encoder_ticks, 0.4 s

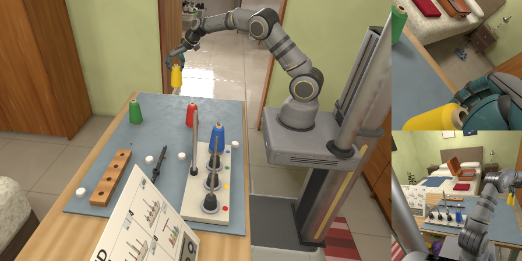R joints 23 41 -17 70 46 48 -63, 582 -249 176, 0 0 -100, 100 9 0, 35, tips 13 15 104, 18 62 106, 4 62 106. Torso joints 530. Base. Camera 373 889 662, 7 -80 -59, -99 -11 3
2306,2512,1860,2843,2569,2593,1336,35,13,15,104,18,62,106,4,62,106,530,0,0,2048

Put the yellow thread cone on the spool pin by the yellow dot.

2148,2316,1758,2935,2454,2634,1534,20,14,33,100,17,51,103,3,56,104,529,0,0,2048
